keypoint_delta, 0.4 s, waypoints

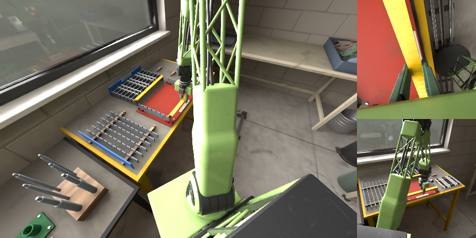R 37 585 655, 0 100 0, 87 0 -48, 24. Base. Camera 627, 0 76 65, 100 0 0

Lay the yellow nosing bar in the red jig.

R500508500521500488479501511 B500500500
